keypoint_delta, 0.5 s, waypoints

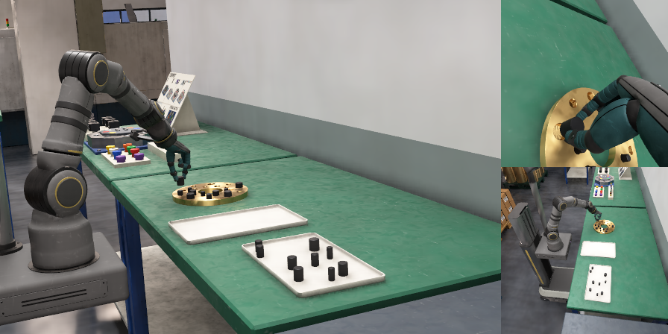R -218 384 1797, 0 100 0, 66 0 75, 9, tips 13 23 105, 13 52 106, 6 37 54. Base. Camera 441, -1 20 98, 100 5 0

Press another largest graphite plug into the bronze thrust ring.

R502515503507499507495499493t500507499i501492498m500500500
